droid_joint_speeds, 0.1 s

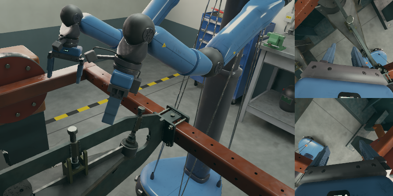R joints 0 39 82 1 -108 132, 677 -217 1144, 21 1 -98, 73 -66 15, 94. L joints -5 50 72 0 -103 139, 740 158 1213, 32 -3 -95, -68 -70 -21, 50. Torso joints 830. Camera 1064 596 1595, -62 -59 -51, -73 68 9

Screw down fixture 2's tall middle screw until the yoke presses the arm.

[0.00, 0.00, 0.00, 0.00, 0.00, 0.00, 0.00, -0.20, 0.50, -1.02, -0.05, 0.69, 0.21, 0.46, 0.000]
